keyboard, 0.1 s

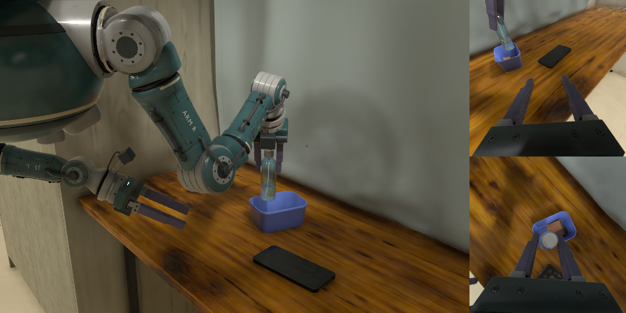R 77 380 991, 5 88 46, 99 0 -11, 35. L -114 442 861, 90 43 -2, -2 0 -100, 56. Camera 546, 0 34 94, 100 0 0

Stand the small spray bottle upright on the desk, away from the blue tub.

R> x10
